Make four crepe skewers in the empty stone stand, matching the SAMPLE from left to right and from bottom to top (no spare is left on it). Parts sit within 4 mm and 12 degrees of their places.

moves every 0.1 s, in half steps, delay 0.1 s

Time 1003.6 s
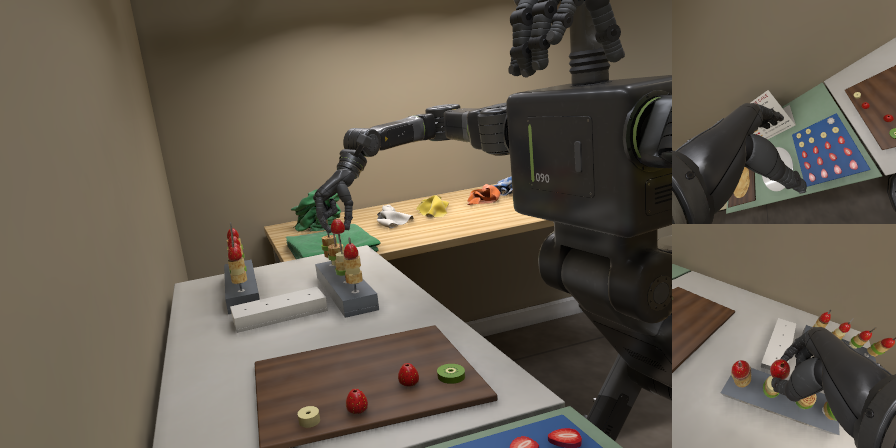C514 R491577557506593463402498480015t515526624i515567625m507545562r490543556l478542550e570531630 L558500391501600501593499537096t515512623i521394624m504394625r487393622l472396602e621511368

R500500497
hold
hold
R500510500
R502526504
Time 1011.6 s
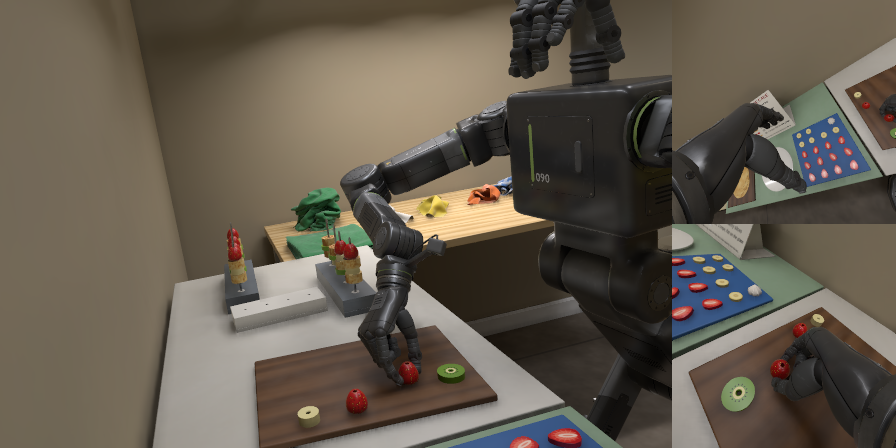C514 R514614450524593471426498433015t515526624i515568625m506544568r491540561l479539555e509557558 L558501390501600501593499537096t515512623i521394624m504394625r487393622l472396602e621511367

R463430558500518500500
R454432573500522500500m500500497l500501498
R454440580501522498500m500501498r499501499
R453446588501524498500
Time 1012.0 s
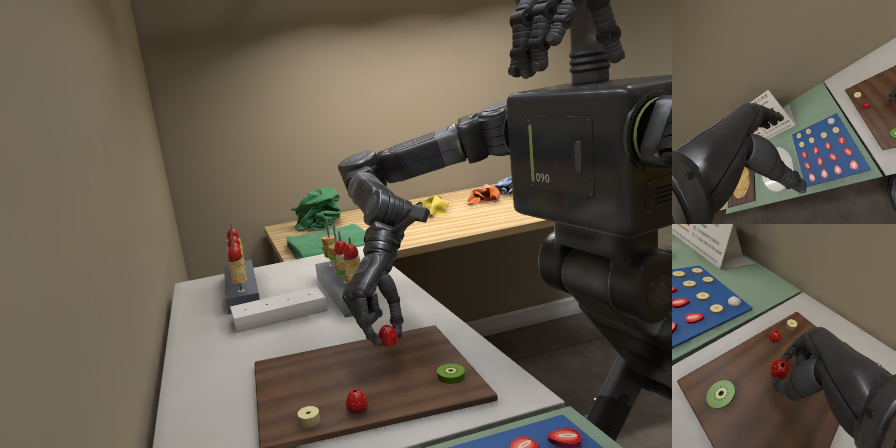C514 R508601458520593468419497441015t515526624i515568625m506544565r491541558l479540552e509549568 L557501390501600501593499537096t515512623i521394624m504394625r487393622l472396602e621511368

R455452589500526500500
R458456591500528500500r500501499l500501499
R460458595500528500500e533468576
R463462598500526500500
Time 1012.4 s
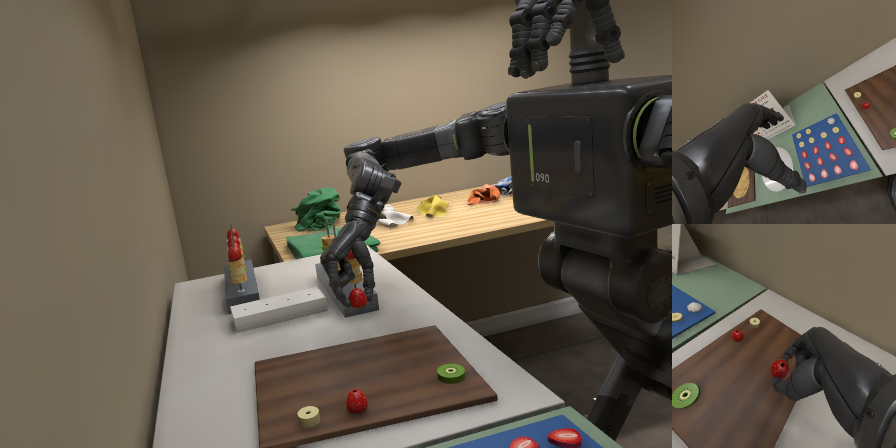C514 R498590476514593465410498457015t515526624i515568625m506545563r490541557l479541551e514543585 L557501390501600501593499537096t515512623i521394624m504394625r487393622l472396602e621511367

R467464598500526500500
R472466599501526498500
R477468603503528500500
R480472605502528501500
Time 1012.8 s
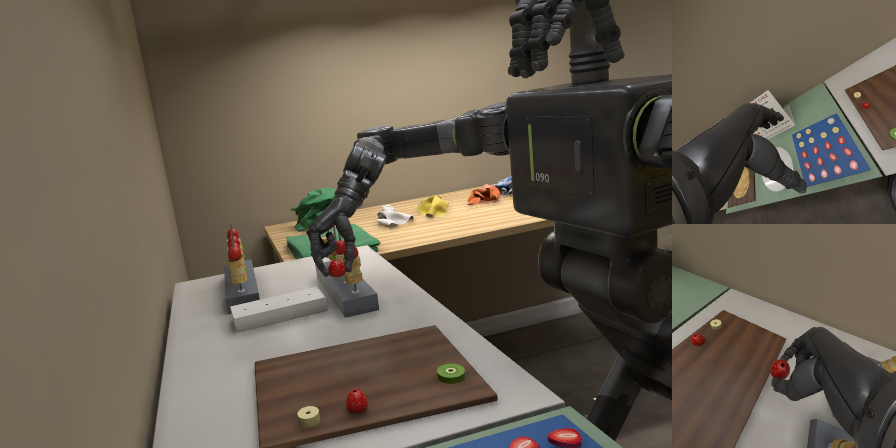C514 R489582499506593463402498478015t515526624i515568625m506545563r490542556l478542551e523538601 L558500391501600501593499537096t515512623i521394624m504394625r487393622l472396602e621511367

R483474605500528500500
R487476606500528500500
R494478604500528500500
R497480606500528500500
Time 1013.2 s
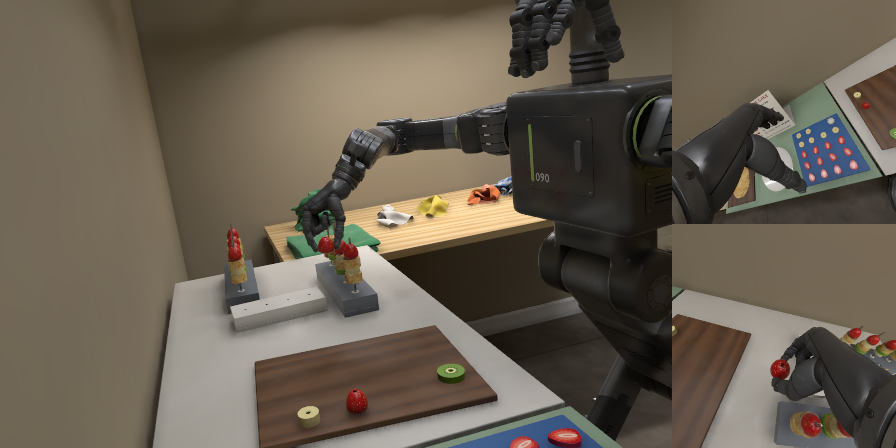C514 R485577519499593462400498497015t515526624i515568625m506545563r490542556l478542551e537534615 L558500391501600501593499537096t515512623i521394624m504394625r487393622l472396602e621511367

R501484607501528498500
R504488606501528498500
R507492609501528498500
R513496605500528500500e584492529
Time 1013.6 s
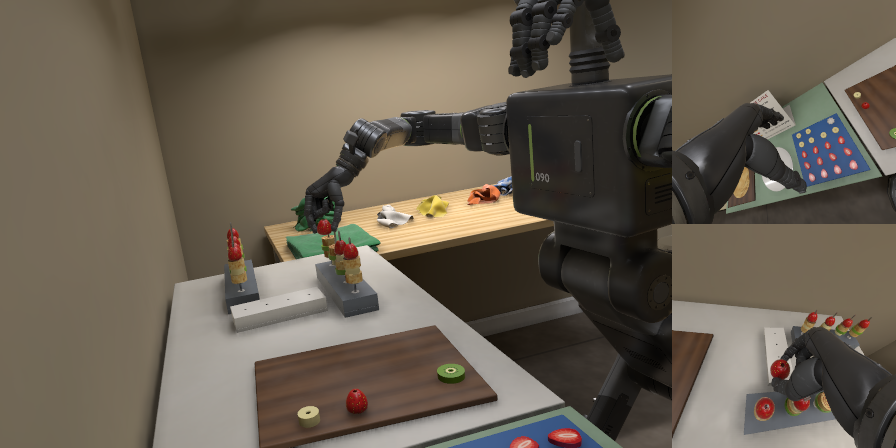C514 R485573542491593463402498518015t515526624i515568625m506545563r490542556l478542551e554532625 L558500391501600501593499537096t515512623i521394624m504394625r487393622l472396602e621511367

R513500601502528501500e582500525
R514504587500524500500
R512506573501520498500
R511506551501514498500
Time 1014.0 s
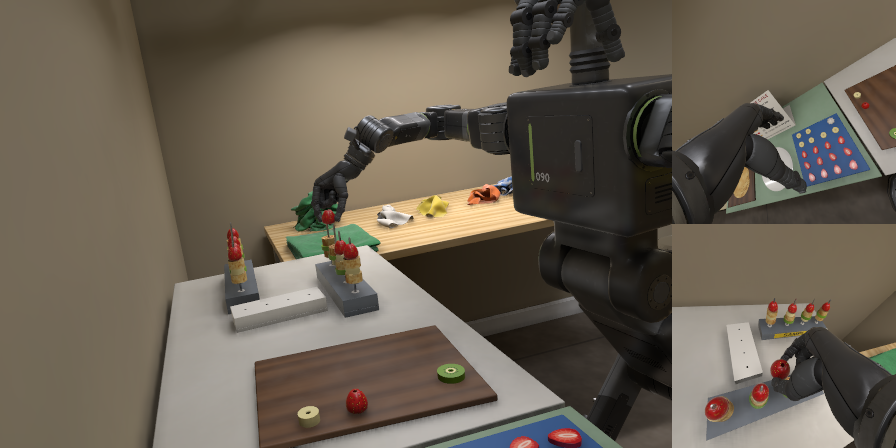C514 R487573566483593466408498540015t515526624i515568625m506545563r490542556l478542551e572531631 L558500391501600501593499537096t515512623i521394624m504394625r487393622l472396602e621511367

R507504533500510500500
R502502514
R499500504
hold
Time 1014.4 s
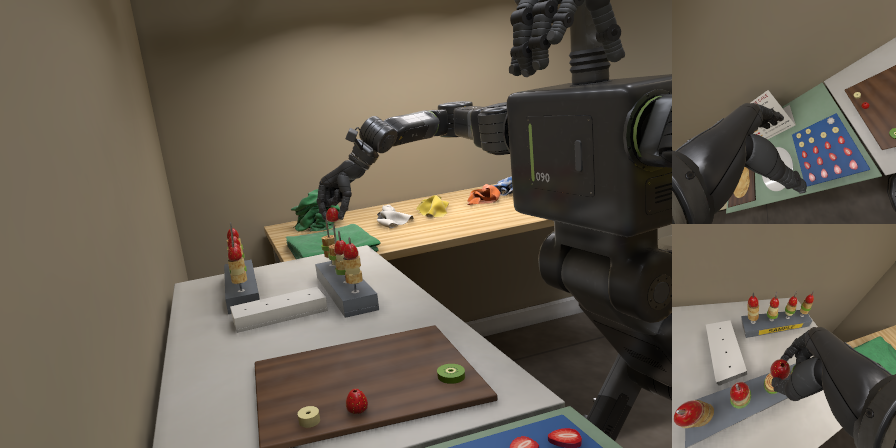C514 R489574575481593467412498547015t515526624i515568625m506545563r490542556l478542551e579530632 L558500391501600501593499537096t515512623i521394624m504394625r487393622l472396602e621511367

hold
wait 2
R498498496
R496498495
R496500495
